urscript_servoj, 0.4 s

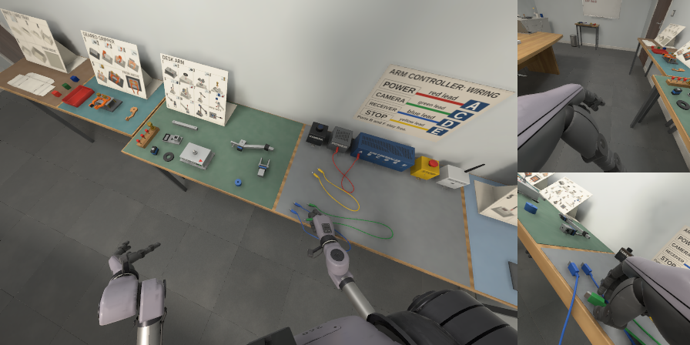R joints -42 10 98 -83 -13 102, 273 -300 822, 34 -6 -94, 91 -25 34, 19, tips 15 30 124, 22 64 125, 5 65 125, -11 40 66, -27 38 60. L joints -28 19 132 -13 -70 103, 367 370 993, 54 -29 -79, -28 -95 15, 96, tips 15 12 123, 26 -105 124, 5 -106 125, -16 -106 122, -40 -102 103. Torso joints 565. Base. Head -18 65. Camera 218 -19 1656, 40 -13 -91, -31 -95 0
servoj([-0.7331, 0.1698, 1.7091, -1.4438, -0.2218, 1.7774]) # right
rq_move(204) # right
set_thumb([0.015, 0.030, 0.124]) # right
set_index([0.022, 0.064, 0.125]) # right
set_middle([0.005, 0.065, 0.125]) # right
set_ring([-0.011, 0.040, 0.066]) # right
set_little([-0.027, 0.038, 0.060]) # right
servoj([-0.4912, 0.3290, 2.3093, -0.2256, -1.2181, 1.8049]) # left
rq_move(0) # left
set_thumb([0.015, 0.012, 0.123]) # left
set_index([0.026, -0.105, 0.124]) # left
set_middle([0.005, -0.106, 0.125]) # left
set_ring([-0.016, -0.106, 0.122]) # left
set_little([-0.040, -0.102, 0.103]) # left
set_torso([0.565])
set_base([0.000, 0.000, 0.0000])
set_head([-0.3138, 1.1347])

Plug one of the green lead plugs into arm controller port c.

servoj([-0.7288, 0.1701, 1.7035, -1.4527, -0.2220, 1.7872]) # right
rq_move(221) # right
set_thumb([0.015, 0.033, 0.125]) # right
set_index([0.022, 0.061, 0.125]) # right
set_middle([0.005, 0.060, 0.125]) # right
set_little([-0.027, 0.038, 0.059]) # right
servoj([-0.4902, 0.3310, 2.3103, -0.2242, -1.2201, 1.8056]) # left
set_base([0.000, 0.000, 0.0001])
